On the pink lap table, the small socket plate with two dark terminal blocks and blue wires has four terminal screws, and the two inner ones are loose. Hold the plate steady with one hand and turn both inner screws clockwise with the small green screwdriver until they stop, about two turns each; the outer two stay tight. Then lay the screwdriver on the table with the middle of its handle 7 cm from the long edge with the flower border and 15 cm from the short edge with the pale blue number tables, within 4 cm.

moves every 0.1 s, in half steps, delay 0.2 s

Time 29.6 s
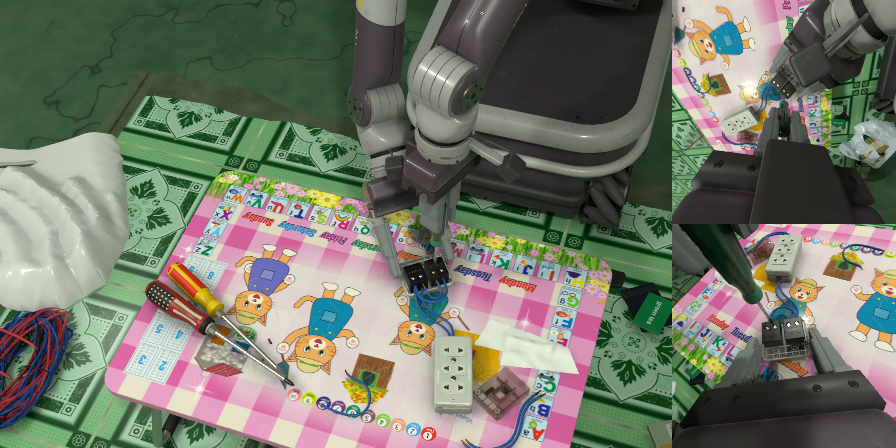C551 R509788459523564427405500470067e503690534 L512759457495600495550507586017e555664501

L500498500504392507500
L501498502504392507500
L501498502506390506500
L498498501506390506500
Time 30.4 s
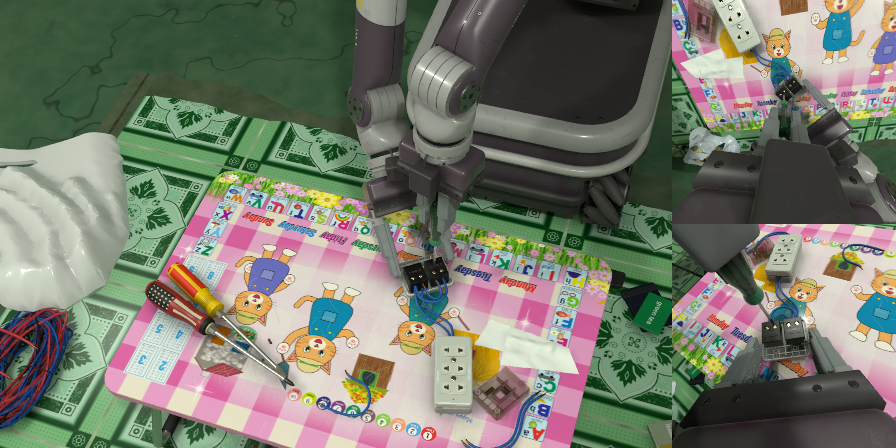C551 R509788459523564427405500470067e503690534 L512759457496600495406498533017e555664501

L502498499504392507500
L502498499504392507500
L501498502504390507500
L501498502503390505500
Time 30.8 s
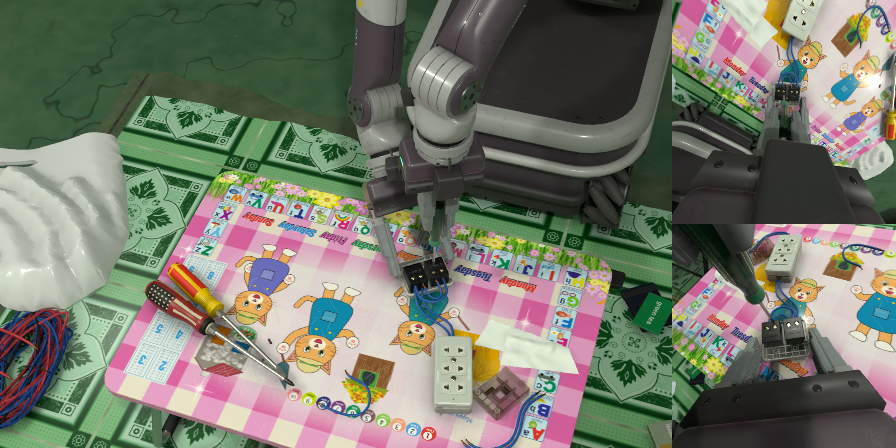C551 R509788459523564427405500470067e503690534 L512759457495600495407494464017e555664501

L500498500505390504500
L500498500504392507500
L503498501504392507500
L503498501503392505500
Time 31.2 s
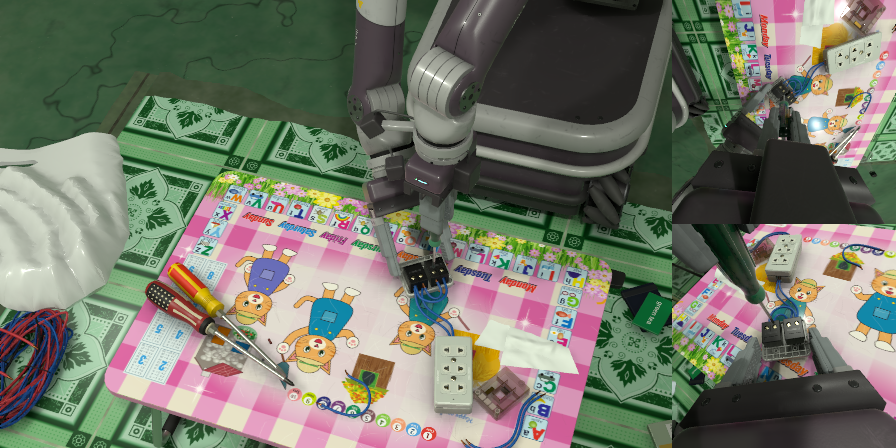C551 R509788459523564427405500470067e503690534 L512759457495600495464494407017e555664501

L501498502503390505500
L501498502503398505500
L501498502502434503500
L500498500501472502500
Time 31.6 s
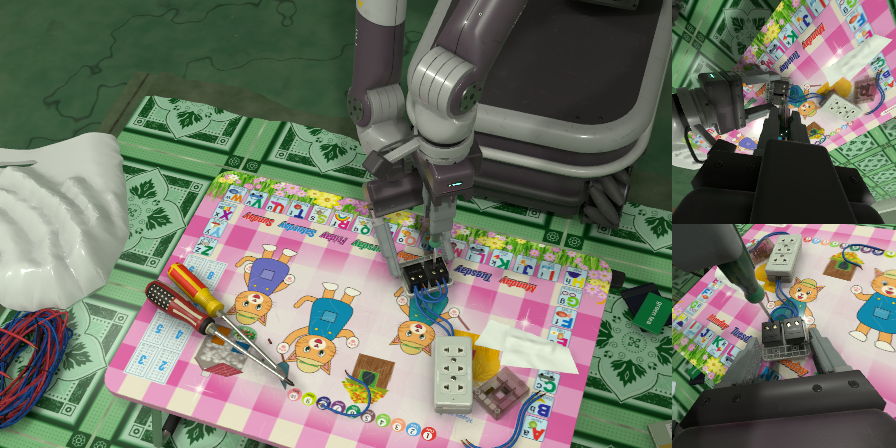C551 R509788459523564427405500470067e503690534 L512759457495600495542497409017e555664501

hold
hold
hold
L501504502
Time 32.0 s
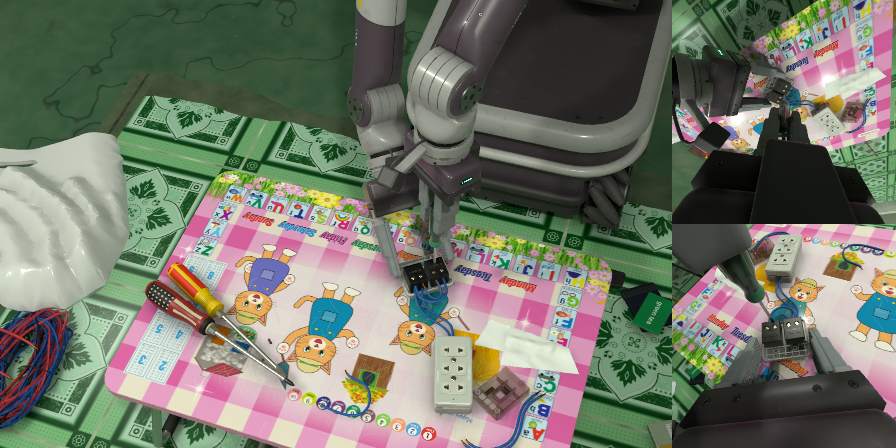C551 R509788459523564427405500470067e503690534 L512759457495600495553498415017e555664501

L501512502
L501514502
L501512502500508500500
L501506502499546498500
L501506502495586496500
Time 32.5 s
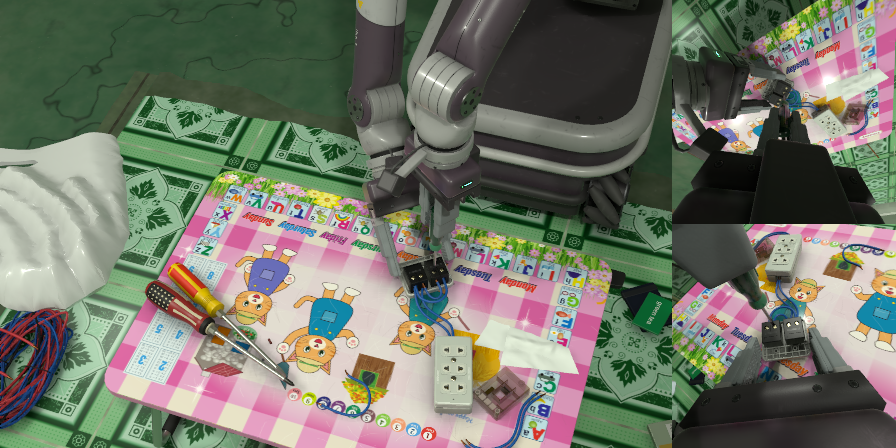C551 R509788459523564427405500470067e503691534 L512762457495600495552498415017e555665501

L501506502495606496500
L501506502497610495500
L501506502497612495500
L501506502494612494500
